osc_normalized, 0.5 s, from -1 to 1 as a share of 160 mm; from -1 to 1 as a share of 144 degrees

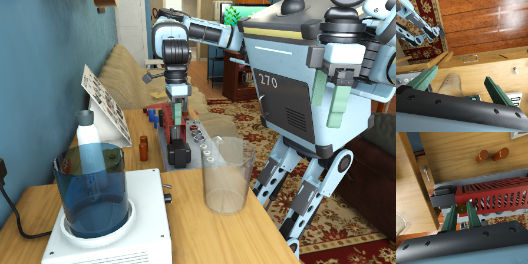R 456 -62 184, 0 0 -100, -18 -98 0, 23. L 327 364 332, 0 0 -100, 57 82 0, 110. Base. Camera 757 692 496, -41 -82 -40, -90 44 1

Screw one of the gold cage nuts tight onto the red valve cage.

[0.002, -0.001, -0.004, 0.001, -0.001, -0.408, 0.69, 0.000, 0.000, 0.000, 0.000, 0.000, 0.000, -1.00, 0.000, 0.000, 0.000]
